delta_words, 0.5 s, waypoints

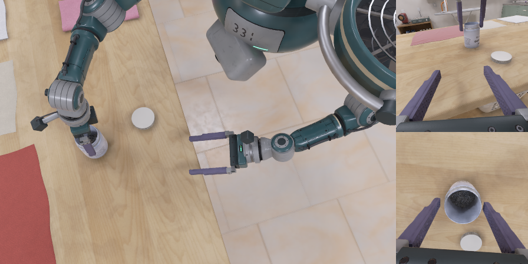R -283 879 321, -8 100 -3, -31 0 95, 80. L -3 895 276, -97 26 -1, -1 0 100, 80. Camera 968, 1 93 36, 100 -1 0

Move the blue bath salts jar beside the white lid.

R left 3 down 40 tipaway 0 L right 0
